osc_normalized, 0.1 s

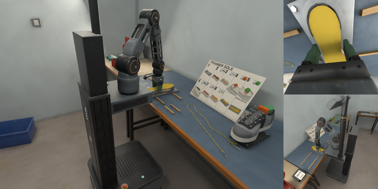R 356 92 49, 0 0 -100, 12 99 0, 67. Base. Camera -367 -874 599, 46 76 -45, 86 -51 1

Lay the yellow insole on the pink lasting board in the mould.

[0.000, 0.000, 0.040, 0.000, 0.000, 0.000, -0.43, 0.000, 0.000, 0.000]
